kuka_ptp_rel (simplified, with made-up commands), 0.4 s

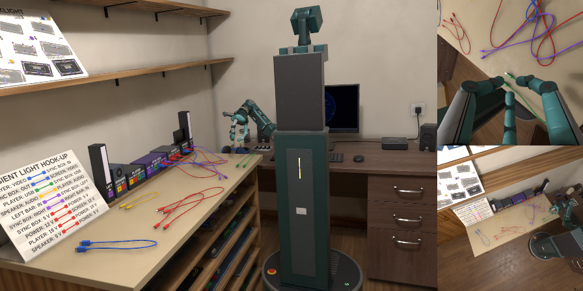R joints -66 27 104 91 -112 127, 54 399 964, -59 9 -80, 80 -6 -60, 26, tips 0 -21 153, 18 10 153, -18 11 153. Torso joints 613. Base. Camera -1754 -342 1426, 88 41 -25, 40 -91 -9

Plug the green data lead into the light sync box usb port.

PTP_REL {A1 0.05, A2 0.51, A3 0.45, A4 0.43, A5 0.00, A6 1.03}
SET_torso({t1 -35.8})
